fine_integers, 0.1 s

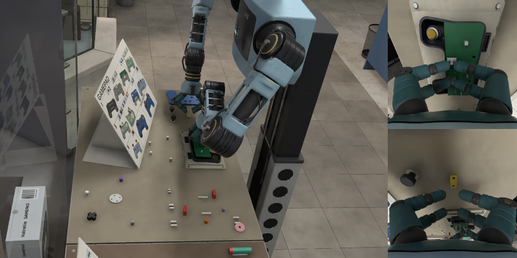R 209 -195 26, 3 34 -94, -100 9 0, 18, tips 19 -17 109, 19 17 109, -19 17 109, -19 -17 109. L 177 3 34, 0 0 -100, 100 0 0, 4, tips 19 9 109, 19 -11 110, -19 -11 110, -19 10 110. Base. Camera 520 1326 1069, -18 -79 -58, -98 13 12
20887,-19461,2557,-19303,21133,3380,1809,1859,-1687,10941,1857,1741,10937,-1857,1675,10898,-1857,-1704,10916,17713,259,3376,-22224,-22141,-30,449,1857,930,10939,1857,-1139,10983,-1857,-1108,10999,-1857,956,10966,0,0,0

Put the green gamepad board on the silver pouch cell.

20868,-19484,2554,-19304,21135,3375,1796,1860,-1684,10946,1857,1737,10946,-1857,1659,10929,-1857,-1723,10928,17706,171,2849,-22241,-22145,-7,0,1857,252,10410,1857,-32,10076,-1857,-8,10105,-1857,-31,10241,-4,-4,0
